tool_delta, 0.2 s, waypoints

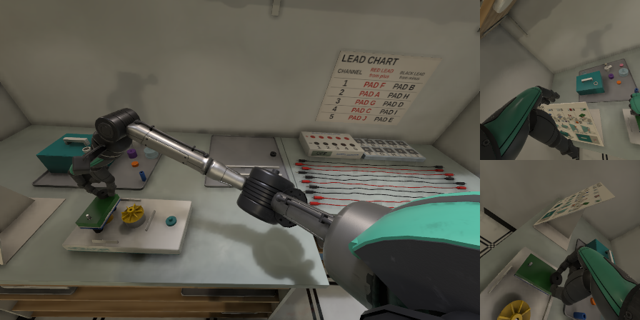R -338 383 311, 0 100 -2, -100 0 1, 13, tips 15 25 124, 15 63 125, 7 44 65, -10 43 57, -22 41 52. L -518 58 229, 0 100 0, 51 0 -86, 96, tips 15 12 123, 21 -106 124, 4 -106 125, -13 -107 122, -28 -104 102. Base. Head -31 33. Camera 1308, 4 63 77, 100 -6 0

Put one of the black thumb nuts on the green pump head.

R500500500500499500506t500495500i500505500m500500501r500500500l500500500 L500500500500500501500 B500500500
